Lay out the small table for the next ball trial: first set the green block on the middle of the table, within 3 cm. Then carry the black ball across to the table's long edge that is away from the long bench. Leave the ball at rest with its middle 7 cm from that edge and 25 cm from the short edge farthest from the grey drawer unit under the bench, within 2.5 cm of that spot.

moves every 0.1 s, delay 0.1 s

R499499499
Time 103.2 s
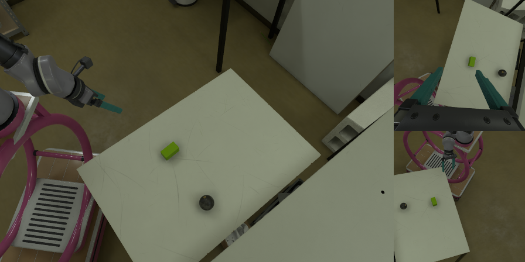C564 R431688366537590523575487435080e353551360

R502505498
R508514496
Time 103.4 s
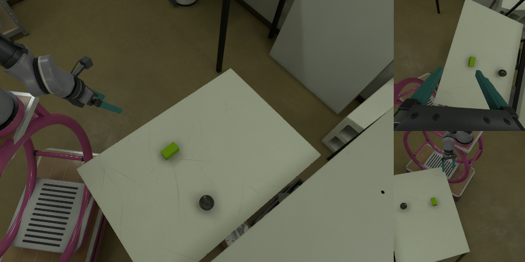C564 R431689366537590523575486435080e353551360

R516527493502500500500
R523538491504501499500
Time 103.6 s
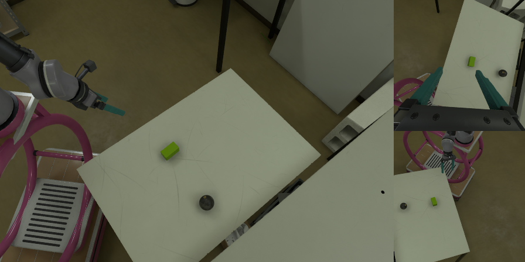C564 R433693365536590523575487435080e357552359

R527546490506501499500
R527548490507501498500
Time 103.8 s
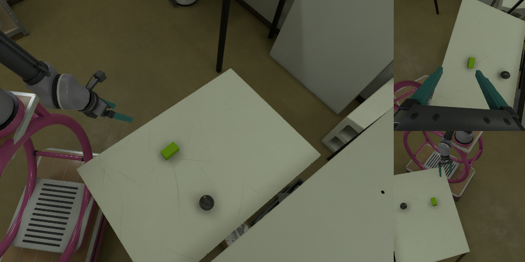C564 R439702363537589526574489434080e369556356

R527548490507502497500
R527548489507503497500
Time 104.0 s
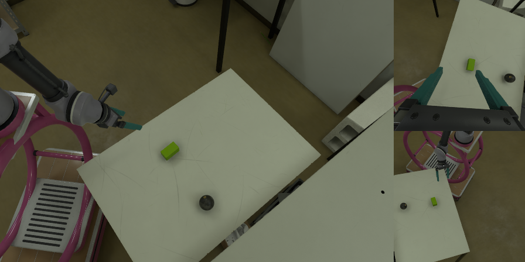C564 R445712361538587531574492433080e383564351

R527548490508503497500e553548476
R526550491508503496500e549553473
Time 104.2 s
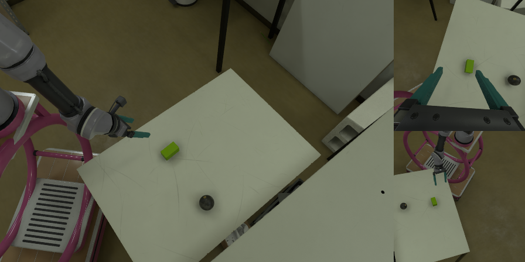C564 R450722359540585534572494431080e395573346

R525550491509503495500
R524549492509503494500
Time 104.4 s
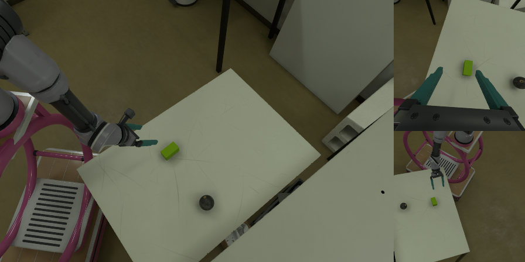C564 R456733357543582538571496429080e405583341

R522548492509504494500
R520547493508504494500e527559474
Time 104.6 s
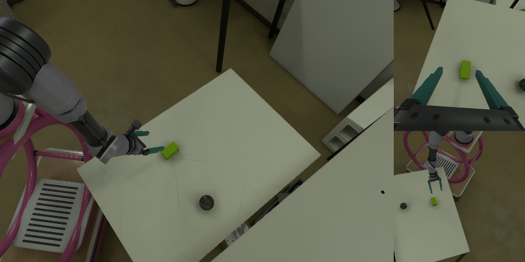C564 R461744355547577543569498428080e414595335

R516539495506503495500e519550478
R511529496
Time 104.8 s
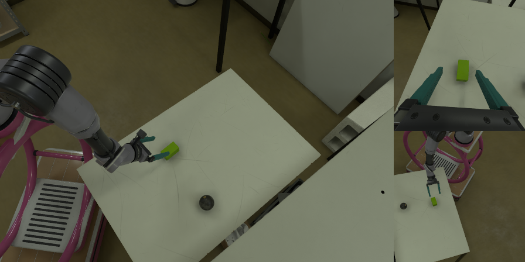C564 R465754354551573545567499426080e420608330

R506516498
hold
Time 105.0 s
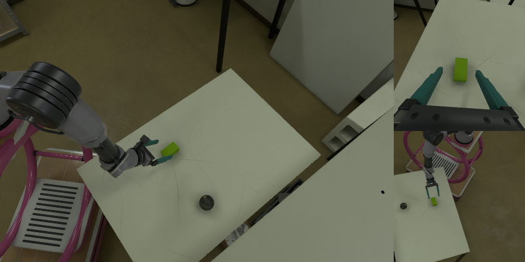C564 R467759353552572546567500425080e422616327

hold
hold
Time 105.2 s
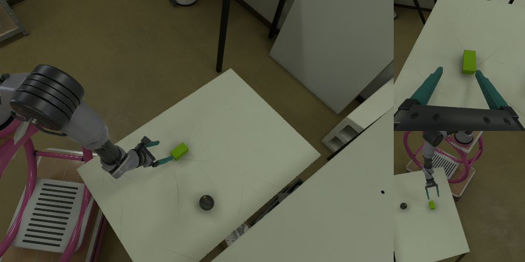C564 R468760353552572546566500425080e423618327

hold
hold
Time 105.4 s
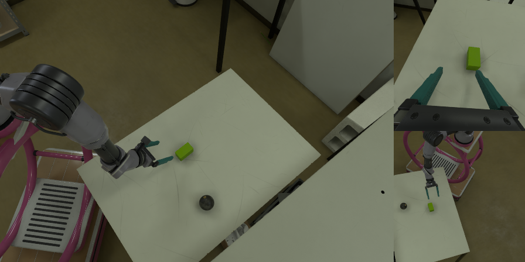C564 R468760353552572546566500425080e423617327

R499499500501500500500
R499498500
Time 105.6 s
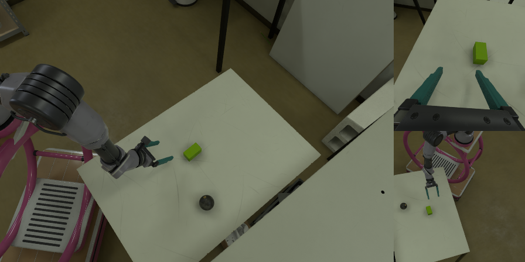C564 R468760353552572546566500425080e423617327

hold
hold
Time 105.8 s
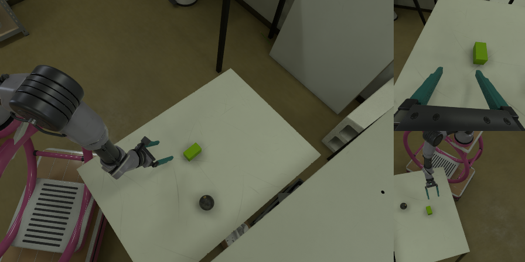C564 R468760353552571547566500425080e423618326

R500498500
R507497500
R517495500
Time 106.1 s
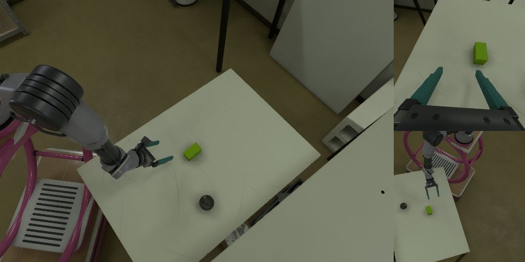C564 R468760353552572547566500425080e423617326

R531492500
R541491500500500499500e503501506
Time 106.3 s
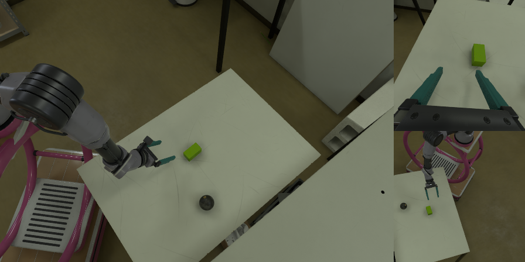C564 R471759353552571547566500425080e423617327

R547492501e504506505
R546497501501501499500
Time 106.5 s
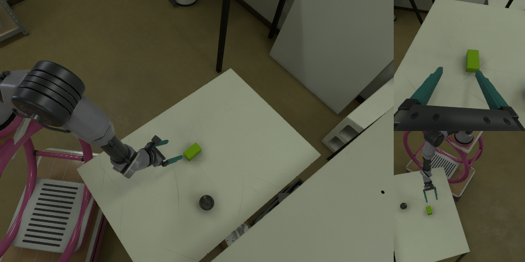C564 R480757353552571547567500425080e424617329

R536511503
R522525504
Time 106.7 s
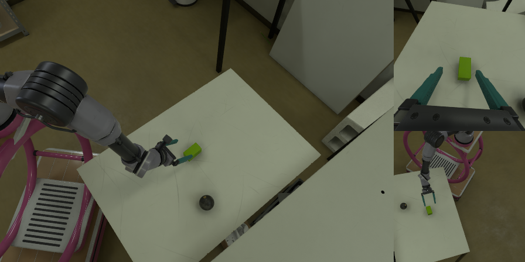C564 R490757354553571547566500425080e425619330

R511528504
R505524503500501499460
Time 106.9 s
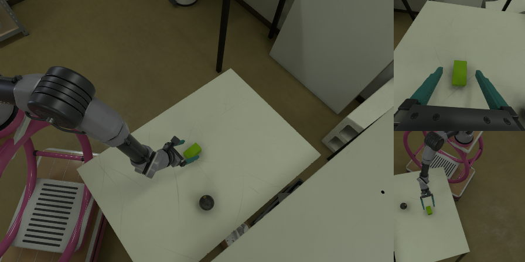C564 R495762354553571547566501425080e428626331

R502517502500501499460
R501512501500500500460
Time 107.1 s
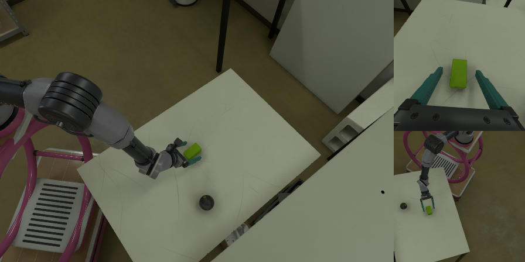C564 R496767355553570547566500425080e429631331

R500505500
R499501500500500500460
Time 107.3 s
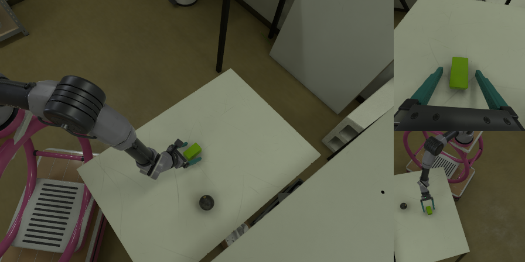C564 R497770356553570547566500425066e430634332

R499499500500500500460
hold
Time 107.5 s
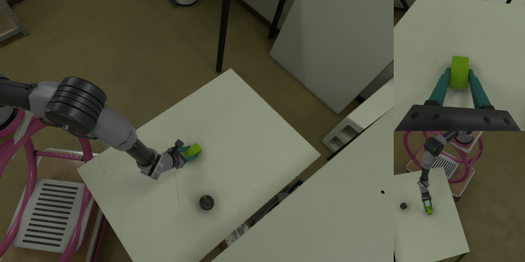C564 R497771356553570547566500425040e430634332

hold
hold
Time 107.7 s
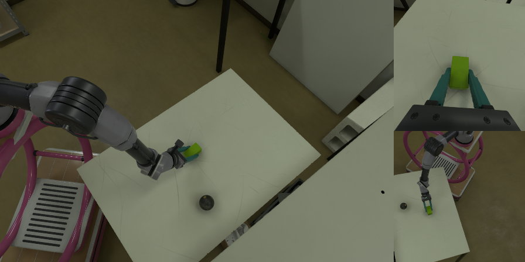C564 R497771356553570547566500425038e430634332

hold
R499492500
R499484499500501500500e496487498
R502475497500503499500
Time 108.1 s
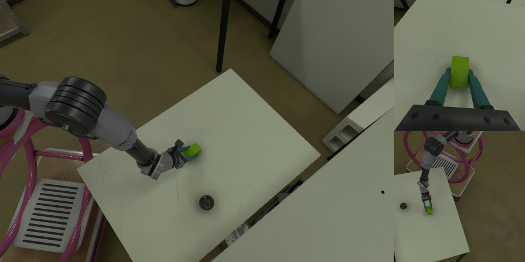C564 R497770356553570547566500425038e430634332

R504472494500504499500
R506478493500503500500
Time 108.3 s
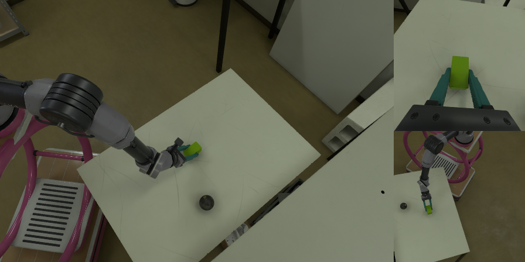C564 R497766355554570546564500424038e429629331

R506487491500503500500
R504494494
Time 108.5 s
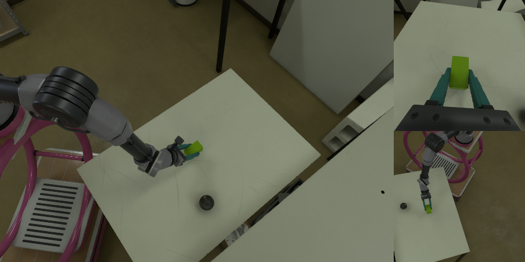C564 R499761354556570544563500422038e428625332

R501497497
hold
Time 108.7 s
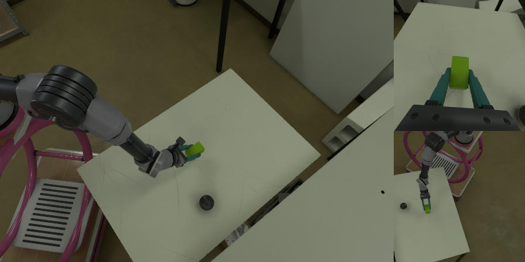C564 R500760352556570544561500421038e428625332

hold
R504500494500502500500
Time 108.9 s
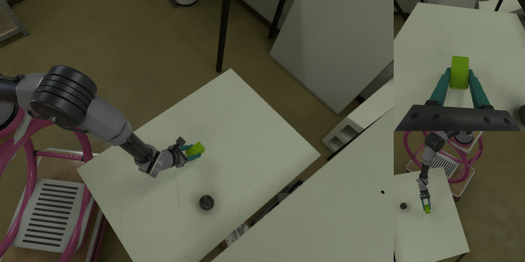C564 R500760352556570544561500421038e427624332

R510503488500505500500
R513511485500508500500
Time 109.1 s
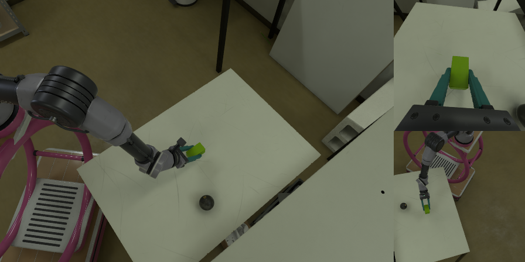C564 R501760351557570542560500420038e428625332

R511519485500510500500
R507520490500508500500
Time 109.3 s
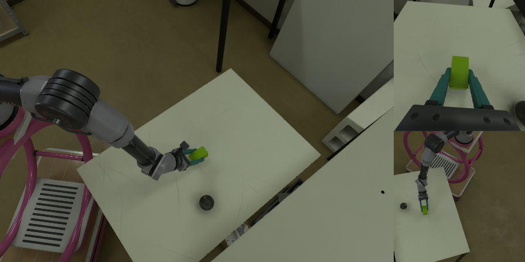C564 R504763348559570539555500416038e428627332

R503517495
R500512499e502514497
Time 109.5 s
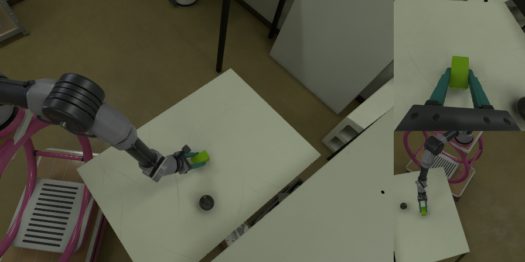C564 R505768346561571536551500414038e430632332

R499507500
R499502500
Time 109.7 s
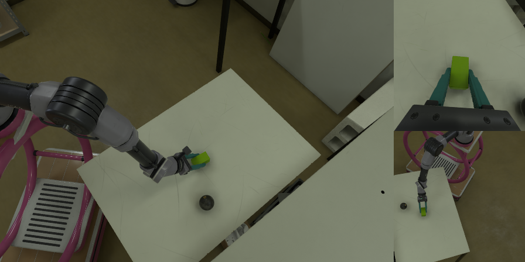C564 R505770346561571536550500414038e430635332

hold
R499499499
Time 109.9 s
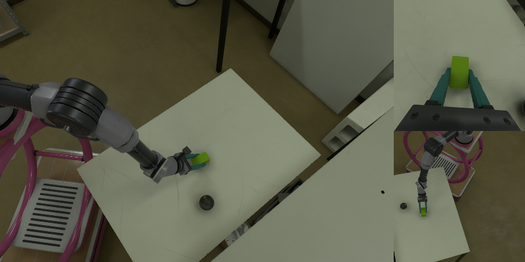C564 R505771346561571536550500414038e430635331

hold
hold
hold
R499499500500500500518
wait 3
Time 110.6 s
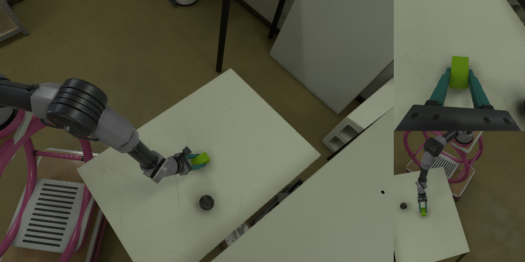C564 R505771346561571536550500414038e430636331

hold
hold
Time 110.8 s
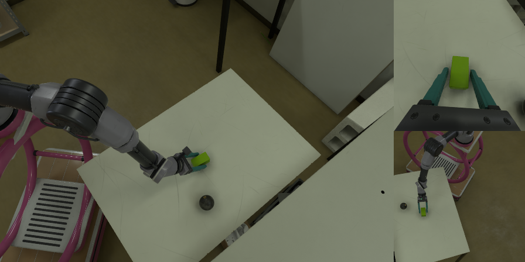C564 R505771346561571536550500414056e430636331

hold
hold
R496490497500500499524
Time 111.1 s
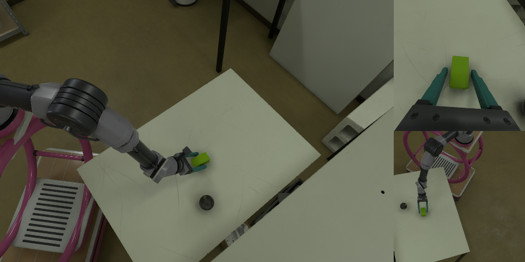C564 R505771346561571536550500414056e430636331

R492480494
R488469487500502500500
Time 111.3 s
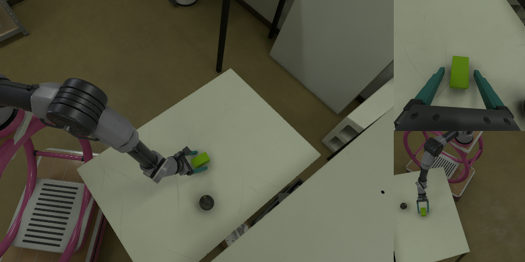C564 R505770346561570536550500414080e430635331

R487464480500504500500
R492471470500509500500
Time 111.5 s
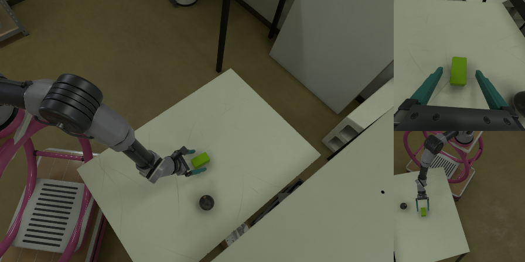C564 R503764343562570535549500413080e428629331

R499482462501515499500e493486492
R505491457501518499500e496496493
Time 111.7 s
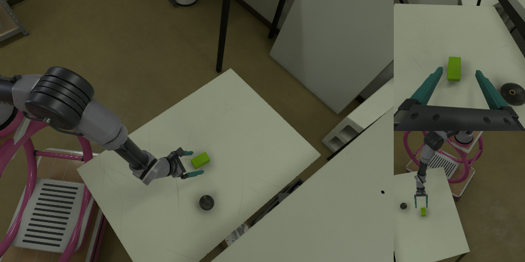C564 R501758337564570531544500410080e426622330

R507496455500518499500e499501496
R508498455500518499500e501503499
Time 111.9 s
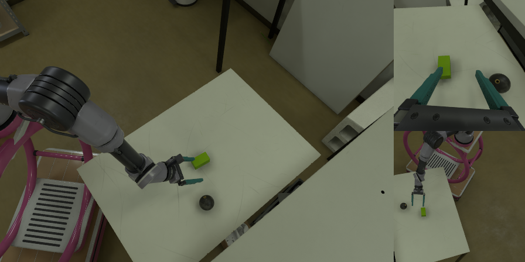C564 R502756328568570524533500405080e425621328

R507498455500518499500e502505500
R507498458500517499500e502505500
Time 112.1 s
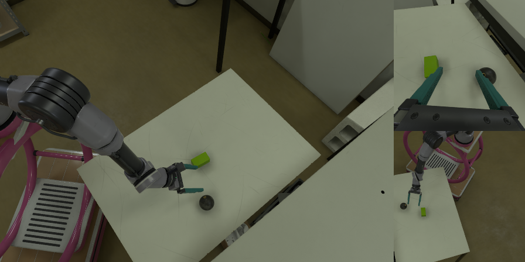C564 R503756319571569515520500402080e425622327

R506498462500515499500
R505498470500510499500
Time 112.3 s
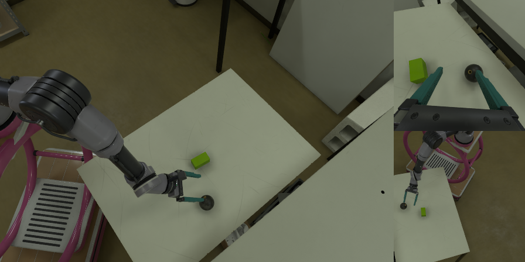C564 R505755310572569506508500400080e425622327

R503498478
R501498487499502500500
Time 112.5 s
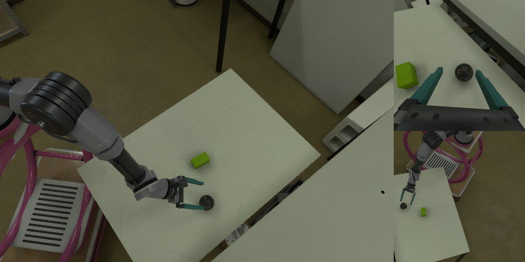C564 R506755304573568501500501400080e425623326

hold
R500499500500500500500
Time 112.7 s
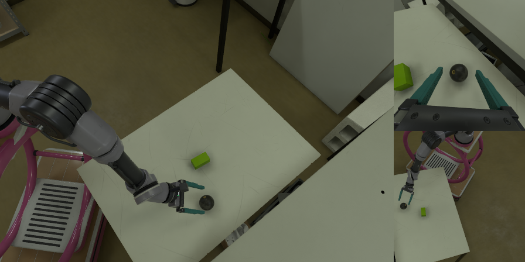C564 R507755300573568499499500400080e425624325

R499499500
hold
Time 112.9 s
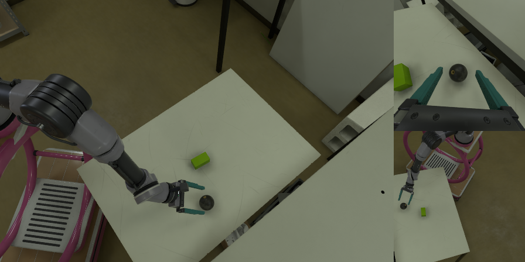C564 R507755300573568499499500400080e425624325

hold
hold
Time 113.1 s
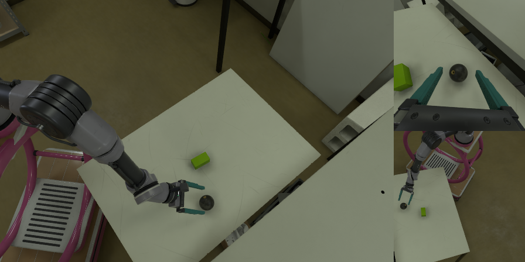C564 R507755301573568499499500400080e425624325

R501506500
R504513500
R508522500
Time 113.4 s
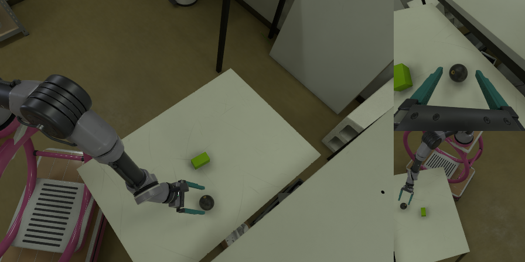C564 R507756301573568499499500400080e425625325

R510525499
R510523500e506527497
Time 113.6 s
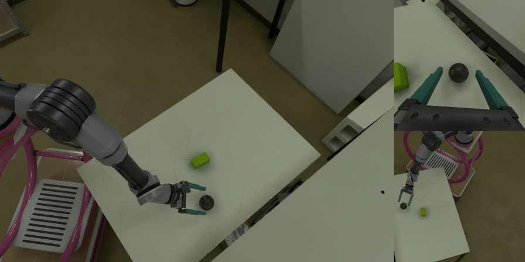C564 R509760300573569499499500400080e427629325

R509517500e504522497
R507511499e503516498
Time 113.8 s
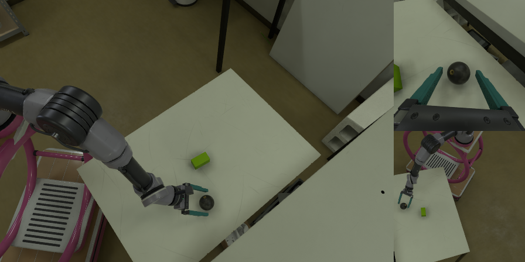C564 R511766301573569499499500400080e428635325

R505507499500500500460e502511500
R503503500500500500460e501507500
